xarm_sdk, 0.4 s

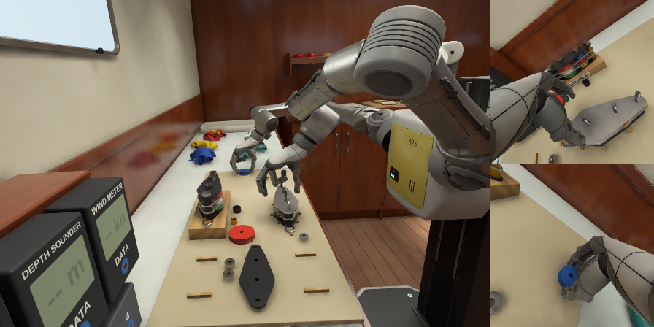R 633 -338 850, 0 1 -100, 100 0 0, 44, tips 14 20 134, 25 80 136, 7 80 135, -11 43 72. L 518 55 926, 2 -5 -100, -100 -7 -2, 78, tips 10 -1 134, 26 -95 136, 7 -96 136, -11 -46 62. Base. Camera 593 818 1269, 3 -95 -32, -100 -1 -6
right.set_servo_cartesian([632.9, -338.4, 850.4, 179.9, -0.4, 90.1])
right.set_gripper_position(357)
right.move_thumb(13.6, 20.0, 134.0)
right.move_index(25.3, 79.8, 135.6)
right.move_middle(6.6, 79.9, 135.4)
right.move_ring(-10.6, 43.4, 71.7)
left.set_servo_cartesian([518.2, 54.9, 925.9, -179.0, -3.2, -86.2])
left.set_gripper_position(639)
left.move_thumb(10.4, -1.0, 134.4)
left.move_index(25.9, -94.6, 135.6)
left.move_middle(6.9, -95.8, 135.5)
left.move_ring(-11.5, -45.8, 61.6)
base.move(0.0, 0.0, 0.0)

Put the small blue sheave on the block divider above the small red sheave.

right.set_servo_cartesian([633.6, -337.8, 849.5, 179.9, -0.4, 90.1])
right.set_gripper_position(215)
right.move_thumb(14.3, 34.3, 132.1)
right.move_index(25.4, 73.9, 134.8)
right.move_middle(6.7, 74.2, 134.5)
right.move_ring(-10.6, 43.4, 68.7)
left.set_servo_cartesian([567.0, 101.4, 938.1, -179.8, -1.9, -70.9])
left.set_gripper_position(694)
left.move_thumb(10.1, -0.6, 133.9)
left.move_index(25.9, -100.7, 135.5)
left.move_middle(6.8, -101.3, 135.4)
left.move_ring(-11.3, -43.7, 70.5)
base.move(-0.1, -0.1, 0.0)
